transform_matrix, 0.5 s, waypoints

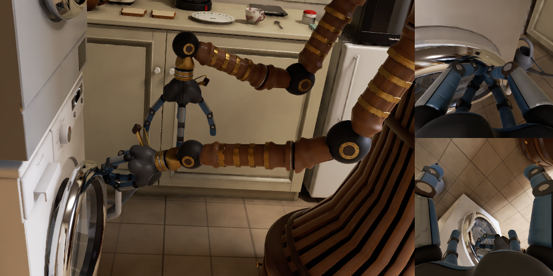R 623 -148 662, 0 0 -100, 0 100 0, 195, tips 0 -110 179, 109 0 179, 0 109 179, -109 0 179. L 835 21 582, 86 -27 -44, -1 -86 51, 0, tips 0 8 174, 11 -1 174, 0 -9 174, -11 -1 174. Camera 667 1180 1308, -9 -89 -45, -99 6 9
right matrix: -1.000 0.000 -0.002 0.623 0.000 1.000 -0.001 -0.148 0.002 -0.001 -1.000 0.662; gripper: 0.195; thumb: 0.000 -0.110 0.179; index: 0.109 0.000 0.179; middle: 0.000 0.109 0.179; ring: -0.109 0.000 0.179
left matrix: 0.517 -0.011 0.856 0.835 0.434 -0.859 -0.273 0.021 0.738 0.513 -0.439 0.582; gripper: 0.000; thumb: 0.000 0.008 0.174; index: 0.011 -0.001 0.174; middle: 0.000 -0.009 0.174; ring: -0.011 -0.001 0.174

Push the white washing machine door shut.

right matrix: -1.000 0.001 -0.002 0.622 0.001 1.000 -0.001 -0.148 0.002 -0.001 -1.000 0.663
left matrix: 0.515 -0.009 0.857 0.841 0.435 -0.859 -0.270 0.021 0.739 0.512 -0.438 0.582; gripper: 0.006; thumb: 0.000 0.013 0.177; index: 0.015 -0.001 0.177; middle: 0.000 -0.015 0.176; ring: -0.016 0.001 0.177
